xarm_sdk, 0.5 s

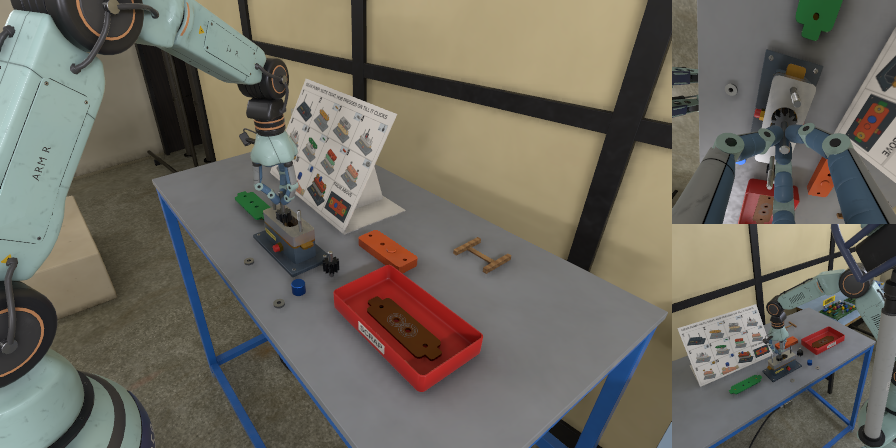R 448 292 129, 2 -1 -100, 99 -12 2, 4, tips 0 -9 146, 9 5 146, -10 5 146. Base. Camera 201 -495 568, 36 76 -53, 89 -45 -4
arm.set_servo_cartesian([448.0, 291.6, 129.2, 178.7, 0.2, 82.9])
arm.set_gripper_position(26)
arm.move_thumb(0.0, -9.4, 146.0)
arm.move_index(8.9, 5.2, 146.3)
arm.move_middle(-9.6, 5.0, 146.2)
base.move(0.0, 0.0, 0.0)

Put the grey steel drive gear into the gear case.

arm.set_servo_cartesian([449.1, 292.1, 114.8, 178.7, 0.1, 82.9])
arm.set_gripper_position(0)
arm.move_thumb(0.0, 1.6, 140.0)
arm.move_index(-6.3, -3.0, 137.1)
arm.move_middle(6.9, -3.6, 135.8)
base.move(0.1, -0.1, 0.0)
